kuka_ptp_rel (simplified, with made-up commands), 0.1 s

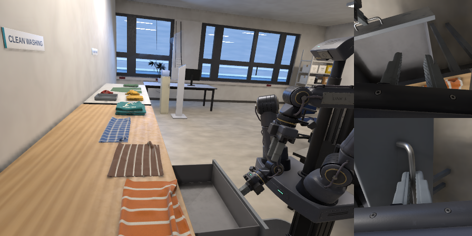R joints -47 64 3 126 -121 60 73, 393 33 703, 77 0 -64, -64 0 -77, 8. L joints -55 2 -40 97 -21 77 -3, 406 217 1012, 17 0 -99, 34 94 6, 34. Torso joints 378. Base. Camera 905 781 1318, -22 -94 -28, -98 20 7

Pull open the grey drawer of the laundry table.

R: PTP_REL {A1 -0.10, A2 0.03, A3 0.08, A4 0.07, A5 0.11, A6 0.10, A7 0.08}
R: GRIP(0.2)
